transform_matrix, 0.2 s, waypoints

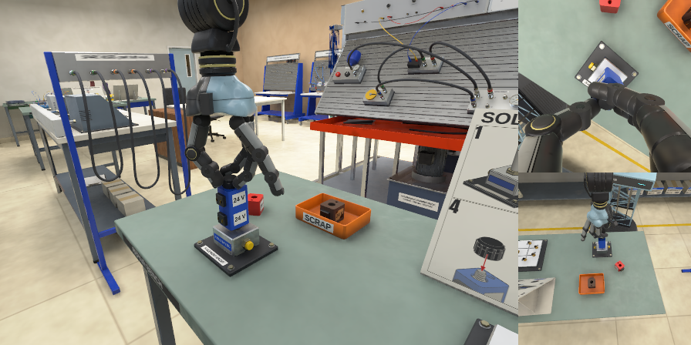R 690 -8 961, -1 0 -100, 82 -57 -1, 17, tips 0 -18 174, 30 -13 167, 0 23 177, -30 99 175. Camera 574 -483 1135, 34 88 -33, 93 -37 -4
matrix: 0.569 0.822 -0.008 0.690 0.822 -0.569 -0.001 -0.008 -0.005 -0.006 -1.000 0.961; gripper: 0.017; thumb: 0.000 -0.018 0.174; index: 0.030 -0.013 0.167; middle: 0.000 0.023 0.177; ring: -0.030 0.099 0.175

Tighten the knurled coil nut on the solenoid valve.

matrix: 0.573 0.820 -0.004 0.693 0.820 -0.573 -0.001 -0.008 -0.003 -0.003 -1.000 0.962; gripper: 0.003; thumb: 0.000 0.008 0.161; index: 0.030 -0.009 0.170; middle: 0.000 -0.006 0.165; ring: -0.030 0.096 0.176
